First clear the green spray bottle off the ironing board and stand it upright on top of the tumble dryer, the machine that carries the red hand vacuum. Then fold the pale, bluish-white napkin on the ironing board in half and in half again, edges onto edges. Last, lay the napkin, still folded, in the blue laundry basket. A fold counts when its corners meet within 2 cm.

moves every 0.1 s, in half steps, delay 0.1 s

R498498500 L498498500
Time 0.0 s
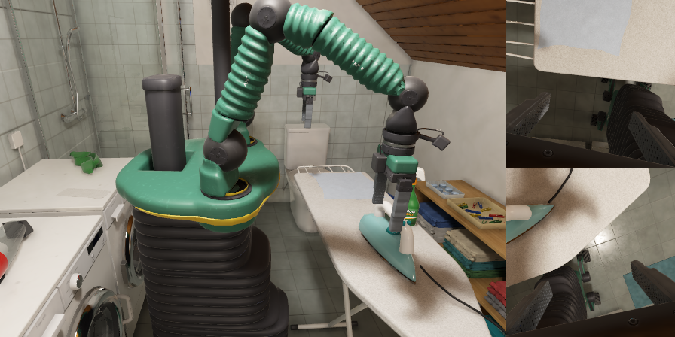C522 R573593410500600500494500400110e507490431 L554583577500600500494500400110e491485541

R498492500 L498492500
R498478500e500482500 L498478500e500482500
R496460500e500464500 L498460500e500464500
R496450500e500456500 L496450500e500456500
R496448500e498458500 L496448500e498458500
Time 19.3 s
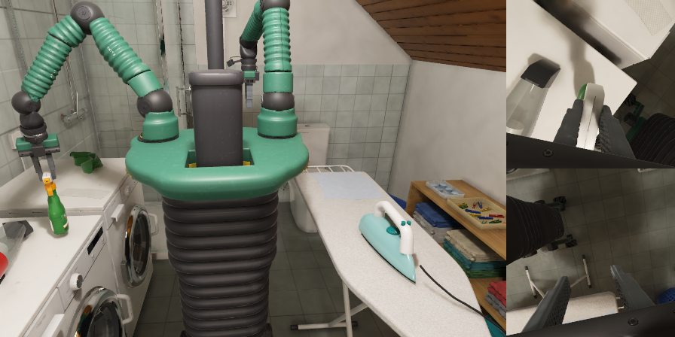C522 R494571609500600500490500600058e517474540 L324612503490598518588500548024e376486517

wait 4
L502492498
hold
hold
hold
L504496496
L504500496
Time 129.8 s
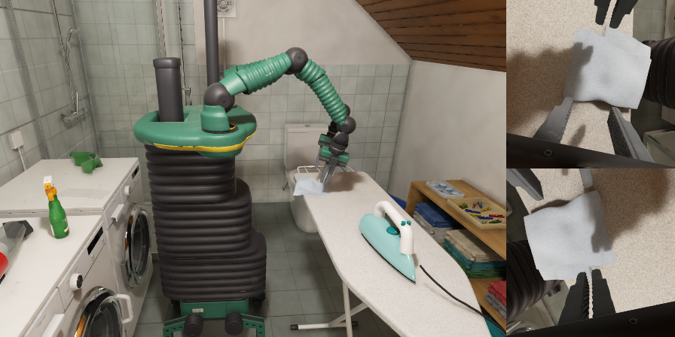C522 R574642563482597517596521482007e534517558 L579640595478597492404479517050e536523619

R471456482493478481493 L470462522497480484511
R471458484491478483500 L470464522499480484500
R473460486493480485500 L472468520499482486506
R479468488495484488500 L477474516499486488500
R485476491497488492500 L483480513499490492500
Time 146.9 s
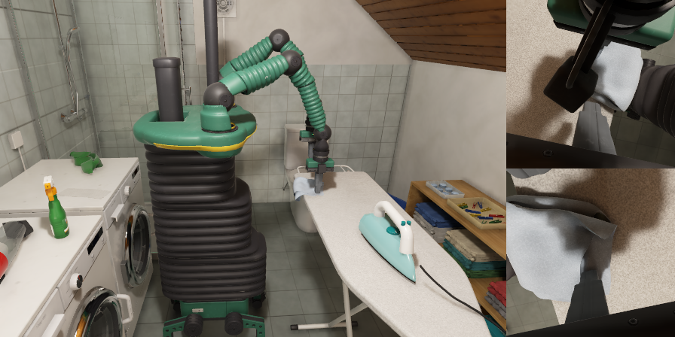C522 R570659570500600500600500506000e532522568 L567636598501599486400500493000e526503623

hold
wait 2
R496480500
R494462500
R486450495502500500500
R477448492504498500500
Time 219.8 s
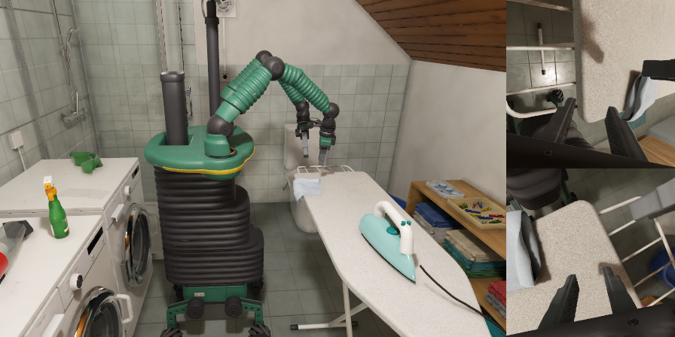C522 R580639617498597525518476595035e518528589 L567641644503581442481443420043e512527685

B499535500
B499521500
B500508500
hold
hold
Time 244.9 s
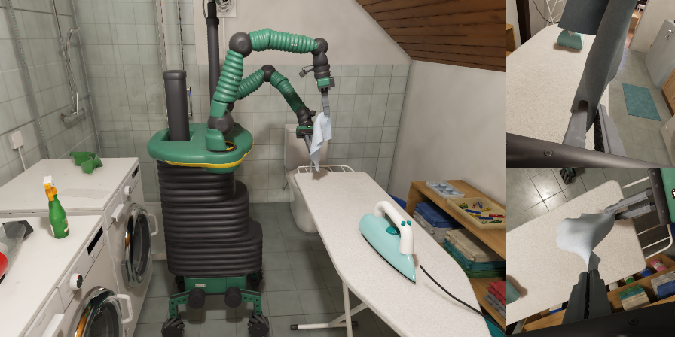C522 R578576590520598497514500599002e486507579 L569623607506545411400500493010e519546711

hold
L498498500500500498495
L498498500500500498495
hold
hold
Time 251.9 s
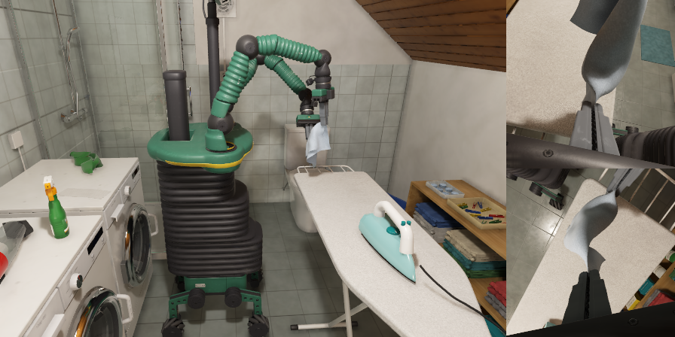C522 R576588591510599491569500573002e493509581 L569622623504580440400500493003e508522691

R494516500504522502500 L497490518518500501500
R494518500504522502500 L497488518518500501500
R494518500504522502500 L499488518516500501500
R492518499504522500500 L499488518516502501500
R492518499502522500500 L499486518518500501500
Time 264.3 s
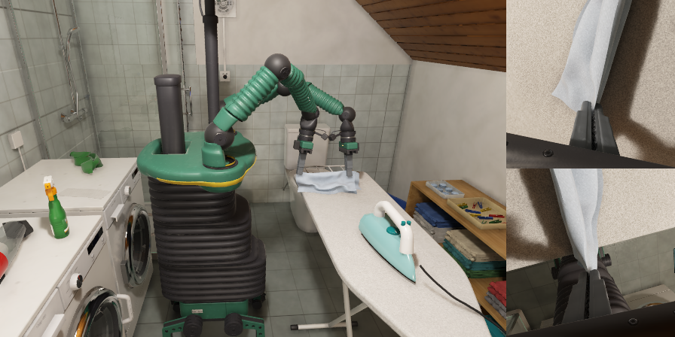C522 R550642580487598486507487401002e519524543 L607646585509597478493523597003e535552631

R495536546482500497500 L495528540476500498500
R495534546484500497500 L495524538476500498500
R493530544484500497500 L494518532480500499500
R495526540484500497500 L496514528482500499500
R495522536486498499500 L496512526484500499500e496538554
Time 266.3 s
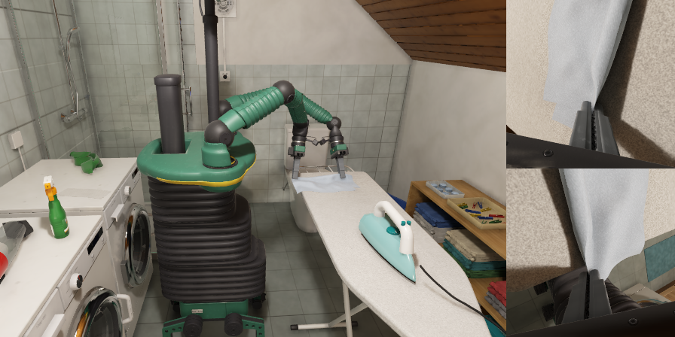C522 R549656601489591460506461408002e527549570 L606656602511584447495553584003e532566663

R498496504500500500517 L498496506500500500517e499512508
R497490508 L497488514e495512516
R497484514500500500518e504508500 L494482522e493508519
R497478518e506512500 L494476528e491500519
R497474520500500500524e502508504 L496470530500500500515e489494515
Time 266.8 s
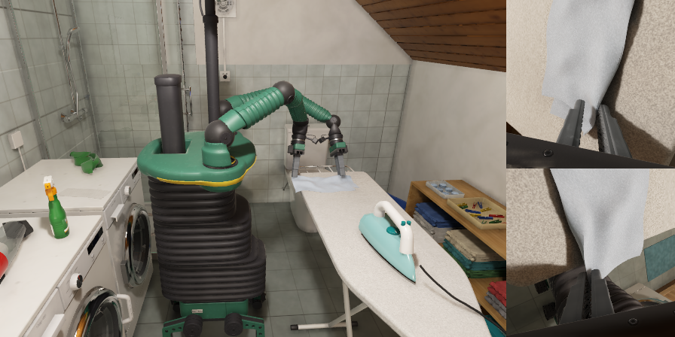C522 R549654604488591460506460408013e527550571 L606654606511584447495554584020e531567667

R497466516e496498504 L496456524e489484509
R497456510502500500516e498490496 L495444510502498502519e492474503
R498446500504496500500e499478482 L494436500506492506500e495462490
R503444486506492500512 L492438493507486511508
R506450476508486501500 L493454491511478515500
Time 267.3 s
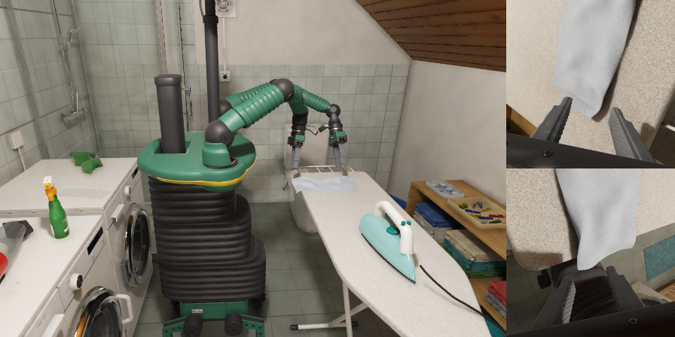C522 R549644607489592462508462408053e527547569 L605641611510586449489551585057e527560669

R508458473512482501505 L492472495513474519505
R512470471516478501500 L492482497514472521500
R514478469518474501504 L490484499514470521504
R513480467518472501500 L488484497515470519500
R513480467518474501505 L488482497515470519504
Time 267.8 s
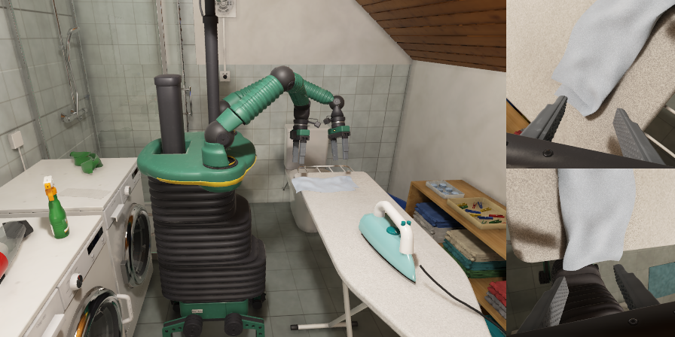C522 R552635600496596473527475407065e525535557 L603635610506592462459537584066e528550660

R512482469518474501500 L488482497514472521500
R512482469518474501505 L488482497514472521505
R512480469518474499500 L490482499514470521500
R512480471518474501504e493482439 L488482499515470519504
R510482473516478501500e496488444 L488484497515474519500
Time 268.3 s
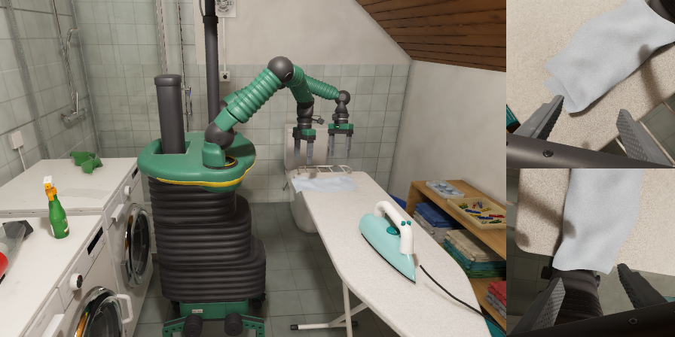C522 R556631591500599489550490414079e521526541 L601631610496597475432516572079e530547650

R508486475514480501500 L488484495513476517500
R505490480512484501500 L490488495509482513500
R503490488508490501500 L492492499507488509500
R500492494504496500500 L494494500504494504500
L498496502502498502500
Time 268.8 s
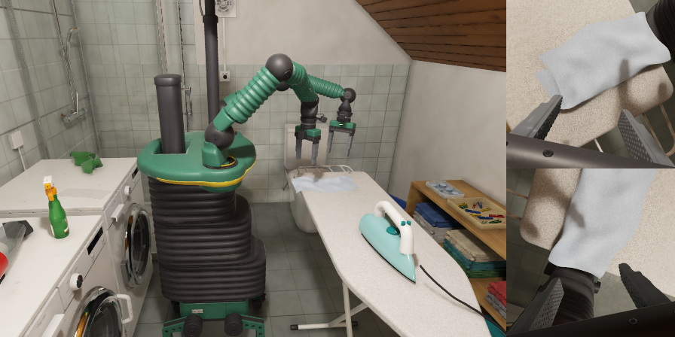C522 R558628587500600500562500422079e519523530 L599628609488598483420501559079e532548643

hold
L498498500
hold
hold
L496496498
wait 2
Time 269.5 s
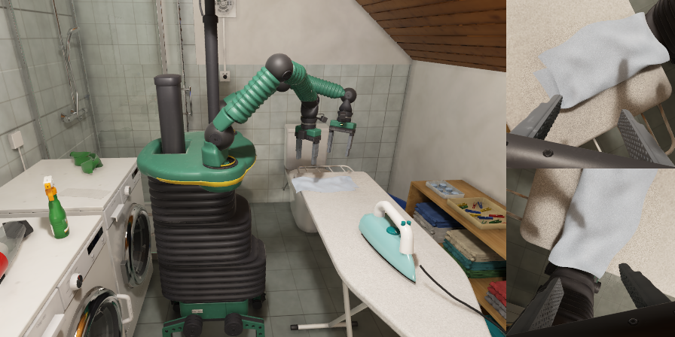C522 R558628586500600500562500422079e519523529 L599628609488598483419500559079e533548642

hold
R506502498500492500496 L498498502498496500503
R518508497500484500486 L498500506496494502500
R530514498500478500500 L499500510496492502500
R538520499502472500489 L499502512494492502500
R542522499502468498500 L497502514492490503500
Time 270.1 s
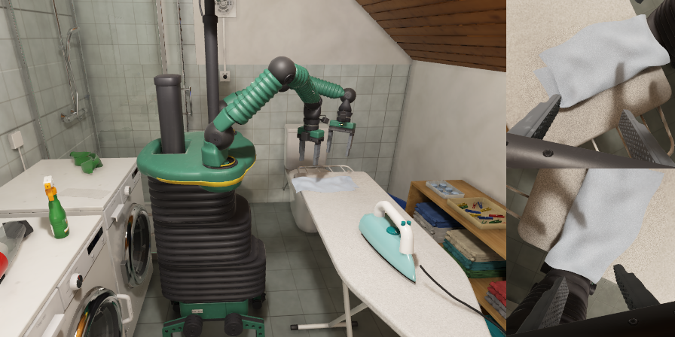C522 R562630586500600500570500429065e522526529 L599628611488597481417501556082e533549643

R544522497502466498489 L497502516492486503504
R546522497502466498500 L499502518492484503500
R546522497500466498489 L499502518492486503500
R546522499500464498500 L499504520492486503500
R546522499502464498489 L499504520490484503504
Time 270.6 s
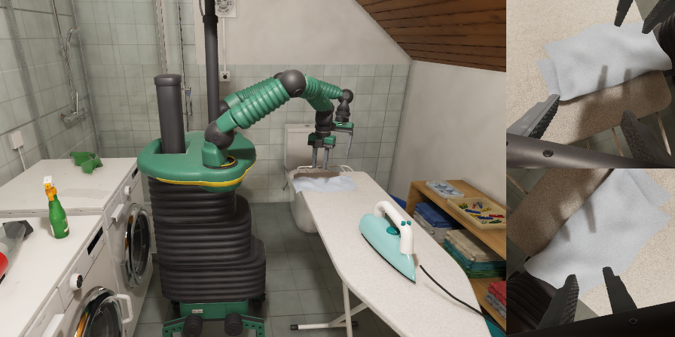C522 R575637586500600501589501454032e531536528 L600630615487595472411502546086e532550649

R546522497502466498500 L499504520490484505500
R546522497502466498489e528550502 L499502520490484505500
R546522497502466496500e526550504 L499502518492486503500
R546522497502466496491e523550508 L499502516492486503504
R540522497500468498500 L499502516492486503500
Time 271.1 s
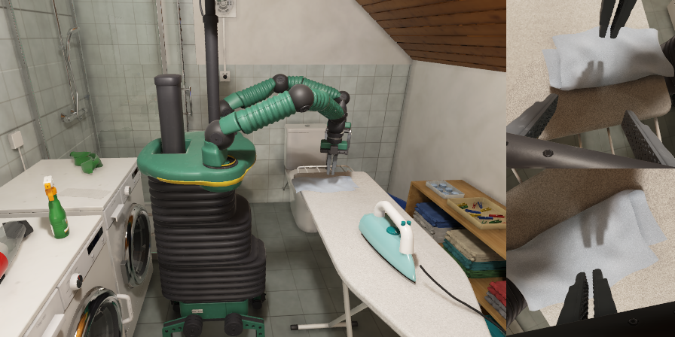C522 R588644585499600503599501485009e538549529 L600632621489592462405501532090e531552655

R534526497500474498500 L499502516494488504500
R522534500502484498500 L499502512494490502500
R512540499502492498500 L497500510496492502500
R504538498500496498500 L498498506496494502500
R498532498 L498498504498496502500
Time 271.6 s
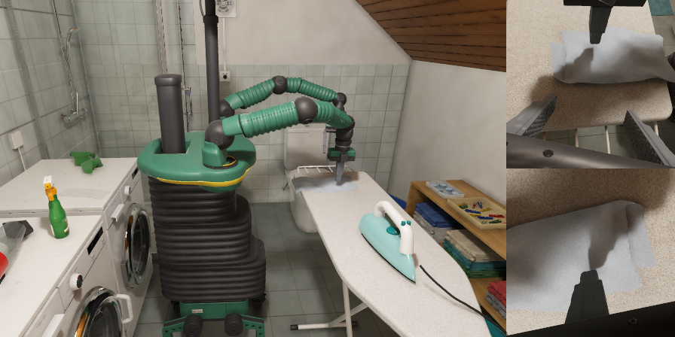C522 R596653585499600504600501506000e542559532 L601633625490589455402500522094e530554660

R498516498
hold
hold
R496496498
hold
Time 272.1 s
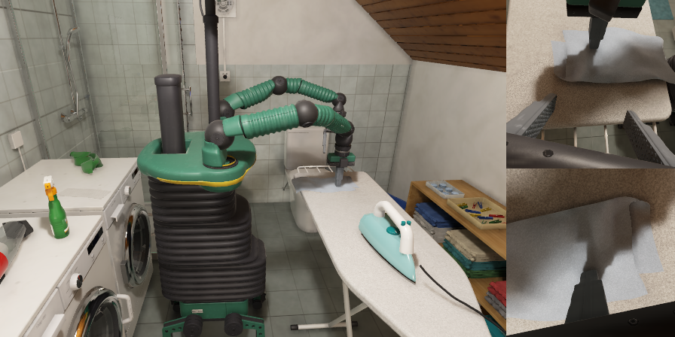C522 R597658585500600503600500507000e543562532 L601633626490588454402500520094e530555660

R498498498
R498500498
hold
R498500500
R498500500
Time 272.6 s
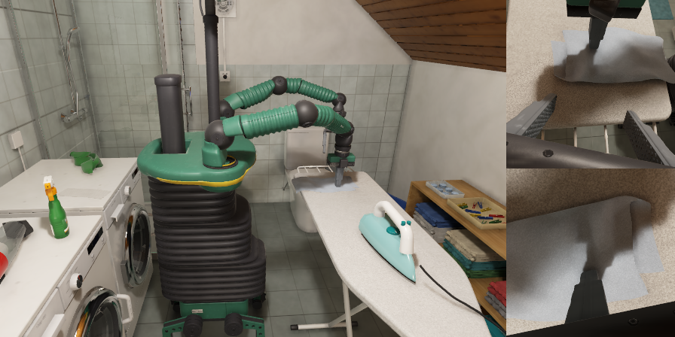C522 R597658585500600503600500506000e543562532 L601633626490588454402500520094e530555660

R496500498
R498500498
R498500498
R500500502
R506500506500498500500
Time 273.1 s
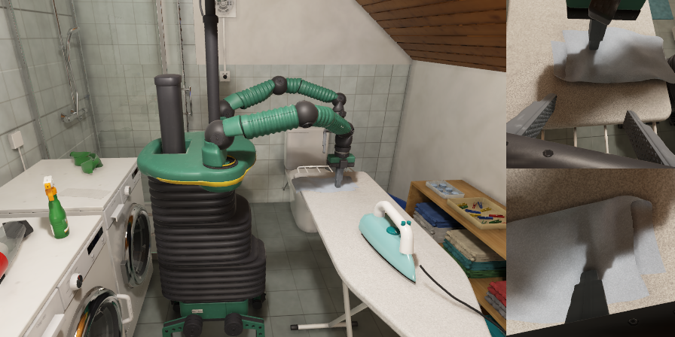C522 R597659585500600503600500506000e543562533 L601633626490588454402500520094e530555660

R509500513500496500500
R511500513 L498498500
R511500513500496498500
R511500513
R511500513502496500500
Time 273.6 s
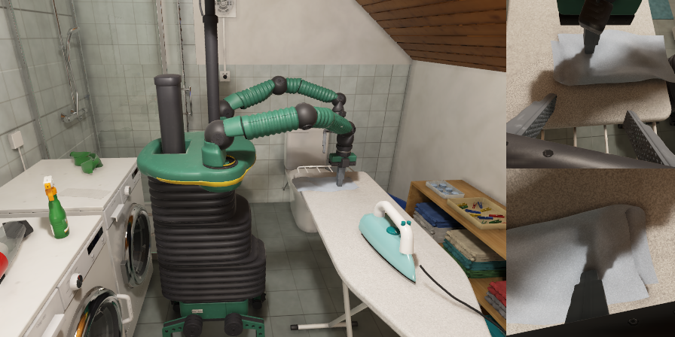C522 R599659588500600503600500509000e544565537 L601633626490588454402500520094e530555660

R511500515
R509500511
hold
hold
hold
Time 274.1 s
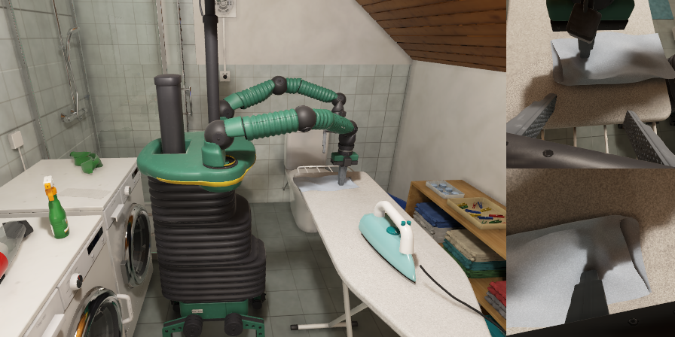C522 R602659591499600503599500511000e544568541 L601633626490588454402500520094e530555660

hold
hold
L508506479498492500480
L517518457498484500460
L527528434498478500460
L534534418496474500460
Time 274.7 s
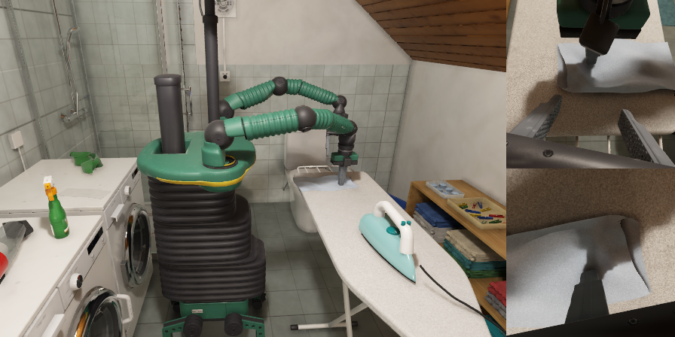C522 R602659591499600503599500511000e544568541 L603636620494588453401500512073e531556659

L534538416496474500460
L527538428498478498460
L518538445498486498462
L509538459498492498500
L504540468
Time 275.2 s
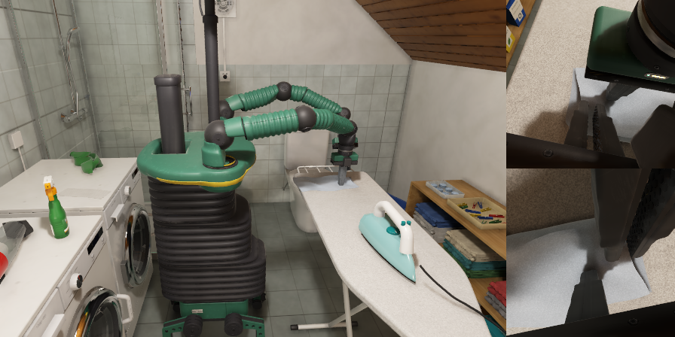C522 R602659591499600503599500511000e544568541 L610647601503587450400500494003e536561651

L502538478
L499534490500500500500
L500526502
L500514506
hold
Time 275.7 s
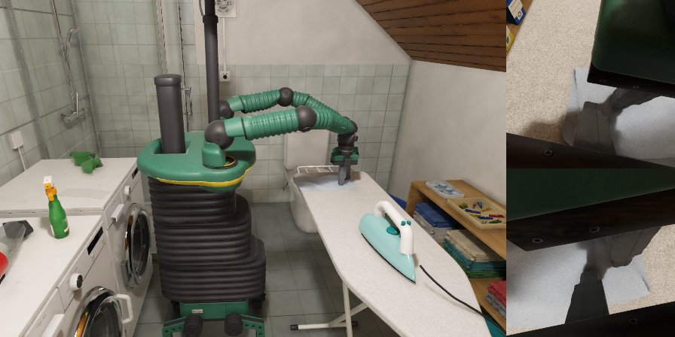C522 R602659591499600503599500511000e544568541 L611656598503586450400500493000e538567648

hold
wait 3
L498498498
L498500498
L498500498
L498500502
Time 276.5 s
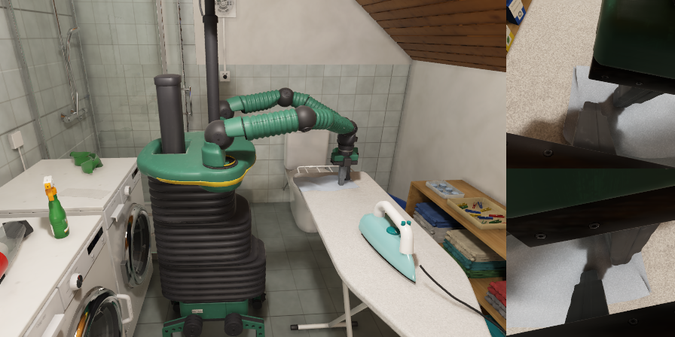C522 R602659591499600503599500511000e544568541 L611657598503586450400500493000e538568648

L497500508
L499500514
L499500518
L499500518
L499502516
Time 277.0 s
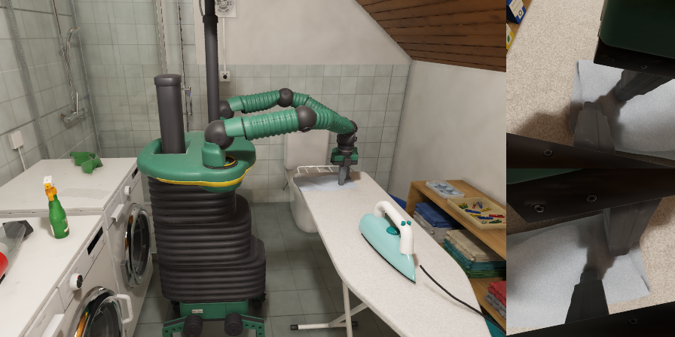C522 R602659591499600503599500511000e544568541 L611657601503586450400500493000e538568650

L499502516
L499504520
L501506520
L500508522
L500508524
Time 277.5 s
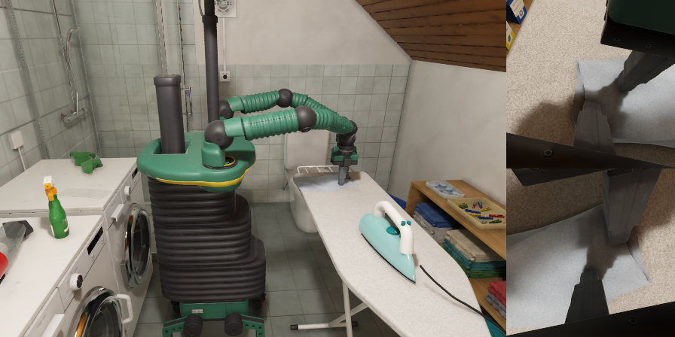C522 R602659591500600504599500511000e544568541 L611657605503586449400500494000e537569651

L500510524
L499512520
L499512516
hold
hold
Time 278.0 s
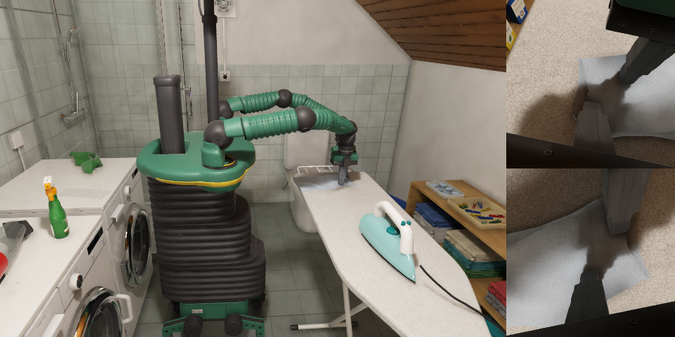C522 R602659591500600504599500511000e544568541 L611657607503586448400500494000e537570653

R500482502498498500500 L499496520506500500500
R500462502 L494478530508500501510
R496448502500500500500 L482460527506500500500
R486444495502502500517 L466446524508500501528
R469442488 L446438522510500501500
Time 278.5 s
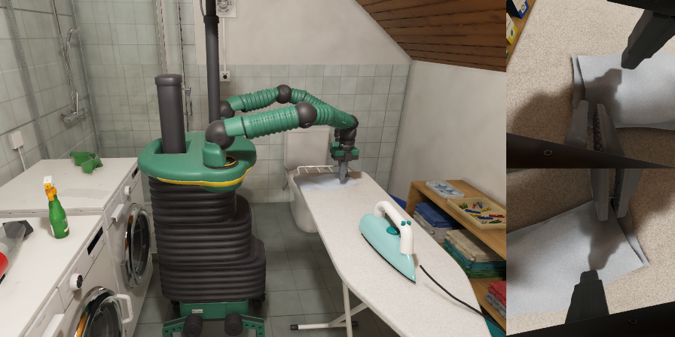C522 R602651591499600503599500511000e543564540 L610653613503588452400500493017e535565655

R453446478504502500539 L430436523512500501528
R442450472506502500500 L420436520514500501500
R432452469508502503535e473442432 L415438516516502503527
R428452467508502503500e469446433 L409446505516502503500
R428454465508502503526e462446439 L408456497516500503516
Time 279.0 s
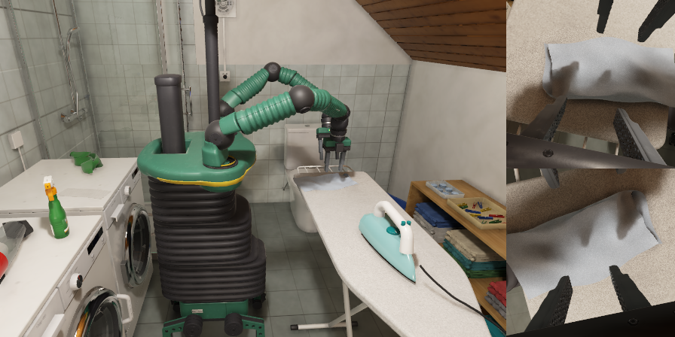C522 R588638585500600508600499509060e538548526 L590637619503593463400501493072e522539659

R432458467506502502500e462452449 L411468487516500503500
R440464471506502502512 L419480484514502503505
R455472479504502502500 L439488483510502503500
R469480486504502502500 L461492487508502503500
R482488495 L481494493
